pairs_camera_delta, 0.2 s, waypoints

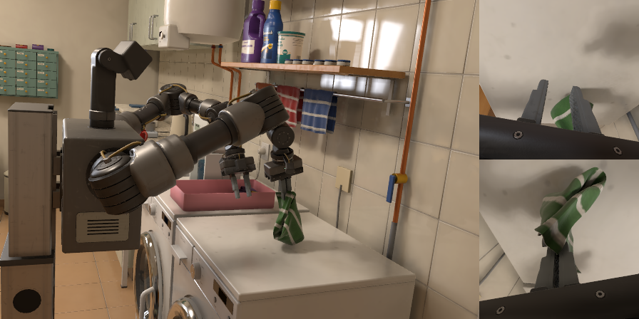R 146 114 1475, 12 91 39, -91 26 -31, 3. L 12 117 1582, 19 97 -16, 93 -13 35, 30. Base. Camera 1375, 8 -98 -18

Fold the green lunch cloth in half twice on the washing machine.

R: position x=+7 y=-19 z=-2 rotation rx=+0.7 ry=+0.9 rz=-3.1 grip=-3 | L: position x=+0 y=+0 z=+0 | base forward=+0 left=+0 turn_left=+0.0
